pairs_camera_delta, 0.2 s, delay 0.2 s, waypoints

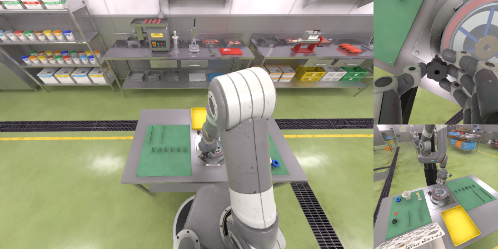R 124 195 851, 0 60 80, 87 -39 30, 31, tips 0 -26 175, 30 18 176, 0 29 178, -30 18 176. Base. Camera 911, 0 -60 -80

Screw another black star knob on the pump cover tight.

position x=+0 y=-1 z=+1 rotation rx=-0.1 ry=+26.5 rz=+34.2 grip=-14 thumb thumb_x=+0 thumb_y=+9 thumb_z=-3 index index_x=+0 index_y=+0 index_z=+0 middle middle_x=+0 middle_y=-12 middle_z=-3 ring ring_x=+0 ring_y=+0 ring_z=+0 | base forward=+0 left=+0 turn_left=+0.0
